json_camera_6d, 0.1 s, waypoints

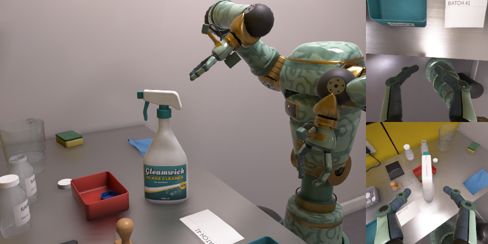R 23 -103 707, -76 62 20, 2 -29 96, 47, tips 0 -29 96, 0 29 97. L 234 103 604, -22 96 16, -46 -25 85, 22, tips 0 16 96, 0 -17 97. Camera 405, -1 -96 -28
{"right": {"position": [0.023, -0.103, 0.707], "rotation": [-0.651, -0.730, -0.210, 0.016, -0.289, 0.957], "gripper": 0.047, "thumb": [0.000, -0.029, 0.096], "index": [0.000, 0.029, 0.097]}, "left": {"position": [0.234, 0.103, 0.604], "rotation": [-0.862, -0.115, -0.494, -0.456, -0.250, 0.854], "gripper": 0.022, "thumb": [0.000, 0.016, 0.096], "index": [0.000, -0.017, 0.097]}}

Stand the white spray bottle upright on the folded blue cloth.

{"right": {"position": [0.021, -0.103, 0.709], "rotation": [-0.651, -0.730, -0.209, 0.016, -0.289, 0.957], "gripper": 0.047, "thumb": [0.000, -0.030, 0.096], "index": [0.000, 0.029, 0.097]}, "left": {"position": [0.232, 0.103, 0.606], "rotation": [-0.867, -0.119, -0.484, -0.445, -0.249, 0.860], "gripper": 0.023, "thumb": [0.000, 0.016, 0.096], "index": [0.000, -0.017, 0.096]}}
